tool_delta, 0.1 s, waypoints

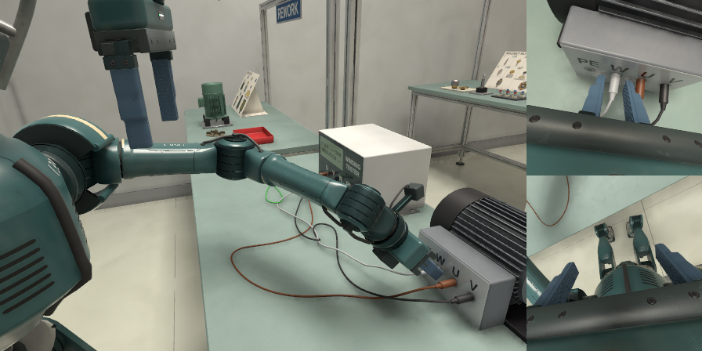R -125 77 370, 0 100 0, 3 0 -100, 110. L 280 407 508, 68 71 17, 23 1 -97, 26. Base. Camera 469, -2 38 93, 100 6 0

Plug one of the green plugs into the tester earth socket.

R500500500 L500497494501500499500 B500500500
